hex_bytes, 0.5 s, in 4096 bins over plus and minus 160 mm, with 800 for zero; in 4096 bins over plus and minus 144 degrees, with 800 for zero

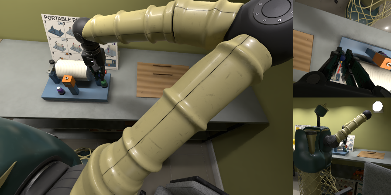R -169 541 428, 1 100 0, -100 1 -1, 13. Base. Camera 752, 10 86 50, 99 -11 0

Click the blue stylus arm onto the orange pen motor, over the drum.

85FE246F58017FF7FAFFF800800800
